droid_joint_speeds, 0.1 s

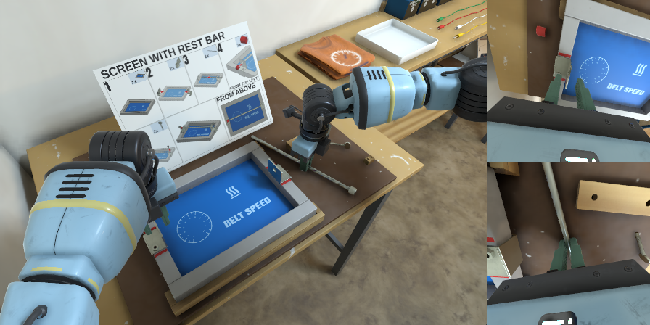R joints 100 14 -99 67 -92 77 35, 566 -83 885, 0 0 -100, 32 -95 0, 9. L joints 115 46 -104 81 -83 82 33, 558 332 990, 0 0 -100, 0 -100 0, 28. Torso joints 473. Base. Camera 209 339 1532, 54 -34 -77, -55 -84 -2

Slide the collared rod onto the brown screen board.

[-0.01, 0.02, -0.01, 0.05, -0.02, -0.01, 0.04, 1.00, 0.00, 0.00, 0.00, 0.01, 0.00, 0.00, 0.00, 0.75, 0.000, 0.000, 0.000, 0.00]
